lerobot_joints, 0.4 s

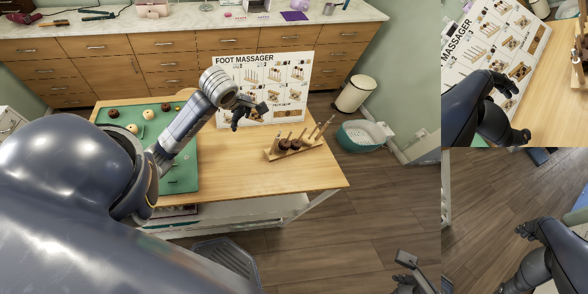R joints 35 -10 0 136 0 -100 0, 276 -329 939, -17 12 -98, 80 -56 -21, 96, tips 15 -12 123, 21 106 124, 4 106 125, -13 107 122, -28 104 102. L joints 44 40 -51 116 24 -102 25, 479 215 1043, 0 0 -100, -100 -4 0, 61, tips 15 -9 124, 24 -85 125, 6 -85 125, -10 -40 66, -21 -39 59. Torso joints 647. Base. Head 33 56. Camera 92 40 1497, 47 31 -83, 55 -83 0
{"right_j1.pos": 35.4, "right_j2.pos": -10.5, "right_j3.pos": -0.1, "right_j4.pos": 135.6, "right_j5.pos": 0.1, "right_j6.pos": -100.2, "right_j7.pos": 0.0, "right_grip.pos": 100, "right_thumb_x.pos": 14.9, "right_thumb_y.pos": -12.0, "right_thumb_z.pos": 123.1, "right_index_x.pos": 21.1, "right_index_y.pos": 105.6, "right_index_z.pos": 124.2, "right_middle_x.pos": 4.0, "right_middle_y.pos": 106.3, "right_middle_z.pos": 125.3, "right_ring_x.pos": -12.5, "right_ring_y.pos": 106.7, "right_ring_z.pos": 121.6, "right_little_x.pos": -28.1, "right_little_y.pos": 104.4, "right_little_z.pos": 102.2, "left_j1.pos": 44.3, "left_j2.pos": 40.2, "left_j3.pos": -50.8, "left_j4.pos": 116.0, "left_j5.pos": 23.6, "left_j6.pos": -102.1, "left_j7.pos": 25.0, "left_grip.pos": 64, "left_thumb_x.pos": 14.7, "left_thumb_y.pos": -8.6, "left_thumb_z.pos": 124.2, "left_index_x.pos": 24.0, "left_index_y.pos": -84.7, "left_index_z.pos": 125.4, "left_middle_x.pos": 6.3, "left_middle_y.pos": -85.2, "left_middle_z.pos": 125.4, "left_ring_x.pos": -10.1, "left_ring_y.pos": -39.9, "left_ring_z.pos": 66.2, "left_little_x.pos": -21.1, "left_little_y.pos": -39.4, "left_little_z.pos": 59.3, "t1.pos": 647.1, "forward.pos": 0.0, "left.pos": 0.0, "turn_left.pos": 0.0, "pan.pos": 33.5, "tilt.pos": 55.6}

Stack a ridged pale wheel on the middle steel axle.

{"right_j1.pos": 35.4, "right_j2.pos": -10.4, "right_j3.pos": -0.1, "right_j4.pos": 135.6, "right_j5.pos": 0.0, "right_j6.pos": -100.2, "right_j7.pos": 0.0, "right_grip.pos": 100, "right_thumb_x.pos": 14.9, "right_thumb_y.pos": -12.0, "right_thumb_z.pos": 123.1, "right_index_x.pos": 21.1, "right_index_y.pos": 105.6, "right_index_z.pos": 124.3, "right_middle_x.pos": 3.9, "right_middle_y.pos": 106.3, "right_middle_z.pos": 125.3, "right_ring_x.pos": -12.6, "right_ring_y.pos": 106.7, "right_ring_z.pos": 121.6, "right_little_x.pos": -28.2, "right_little_y.pos": 104.3, "right_little_z.pos": 102.2, "left_j1.pos": 64.8, "left_j2.pos": 31.1, "left_j3.pos": -48.8, "left_j4.pos": 118.8, "left_j5.pos": 31.7, "left_j6.pos": -98.4, "left_j7.pos": 1.8, "left_grip.pos": 66, "left_thumb_x.pos": 14.7, "left_thumb_y.pos": -7.6, "left_thumb_z.pos": 124.3, "left_index_x.pos": 24.0, "left_index_y.pos": -85.7, "left_index_z.pos": 125.4, "left_middle_x.pos": 6.3, "left_middle_y.pos": -85.5, "left_middle_z.pos": 125.5, "left_ring_x.pos": -10.1, "left_ring_y.pos": -39.8, "left_ring_z.pos": 66.2, "left_little_x.pos": -21.6, "left_little_y.pos": -39.4, "left_little_z.pos": 59.6, "t1.pos": 646.8, "forward.pos": 0.1, "left.pos": -0.1, "turn_left.pos": 0.0, "pan.pos": 33.4, "tilt.pos": 55.5}
